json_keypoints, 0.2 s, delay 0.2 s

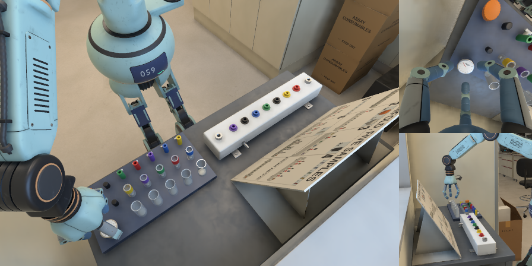R 514 -341 67, 0 0 -100, 0 100 0, 51, tips 0 -34 147, 29 17 147, -29 17 147. Base. Camera 746 -203 592, -48 27 -83, 56 83 -5
{"arm": {"points": [514.6, -341.7, 187.0, 514.1, -376.7, 66.8, 514.1, -305.8, 67.1], "thumb": [0.0, -34.1, 146.7], "index": [28.7, 16.6, 147.0], "middle": [-28.7, 16.6, 147.0]}, "base": [0.0, 0.0, 0.000]}

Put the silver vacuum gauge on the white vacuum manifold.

{"arm": {"points": [514.7, -342.0, 181.8, 514.7, -377.8, 61.8, 514.7, -306.1, 61.8], "thumb": [0.0, -34.3, 146.8], "index": [29.1, 16.9, 147.1], "middle": [-29.1, 16.9, 147.1]}}
